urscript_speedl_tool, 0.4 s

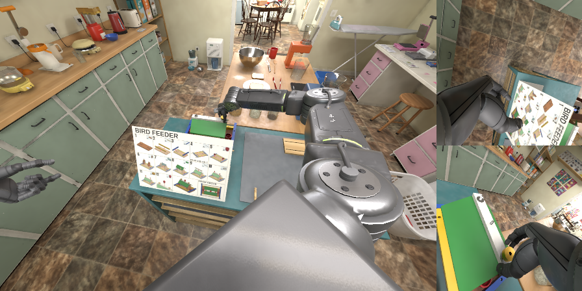R 23 519 590, 1 100 -1, -33 2 94, 37, tips 13 14 104, 20 64 106, 6 64 106, -8 33 55, -18 33 50. L -424 331 178, 60 40 69, 32 -91 25, 25, tips 13 -13 105, 13 -66 106, 6 -37 62, -8 -34 56, -18 -33 50. Base. Head -35 52. Camera 686, 0 79 62, 100 0 0

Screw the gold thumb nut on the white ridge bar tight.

speedl(in_tool([-0.002, -0.003, 0.000, 0.00, -0.03, -1.69]), a=5) # right
rq_move(135) # right
set_thumb([0.000, 0.000, 0.000]) # right
set_index([0.000, 0.000, 0.000]) # right
set_middle([0.000, 0.000, 0.000]) # right
set_ring([0.000, 0.000, 0.000]) # right
set_little([0.000, 0.000, 0.000]) # right
speedl(in_tool([0.000, 0.000, 0.000, 0.00, 0.00, 0.00]), a=5) # left
rq_move(175) # left
set_thumb([0.000, 0.000, 0.000]) # left
set_index([0.000, 0.000, 0.000]) # left
set_middle([0.000, 0.000, 0.000]) # left
set_ring([0.000, 0.000, 0.000]) # left
set_little([0.000, 0.000, 0.000]) # left
set_base([0.000, 0.000, 0.000])
set_head([0.00, 0.00])
